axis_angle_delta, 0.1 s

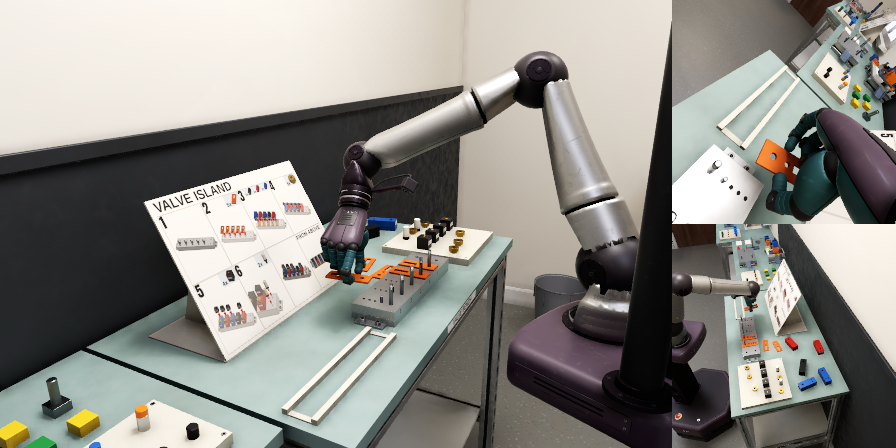R 402 278 86, -1 0 -100, -53 85 0, 17, tips 17 24 107, 18 67 108, 7 45 62, -10 42 56, -22 42 51. Base. Camera -300 829 472, 77 -57 -29, -60 -80 -3

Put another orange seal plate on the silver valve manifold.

position: 0.9 -7.2 0.0; rotation: -0.12 0.07 -0.99 4.1; gripper: 0.1; thumb: 0.0 0.8 -0.3; index: 0.1 -0.9 -0.4; middle: 0.0 -0.1 0.0; ring: 0.0 0.0 0.1; little: 0.0 0.0 0.0
base: 0.0 0.0 0.0
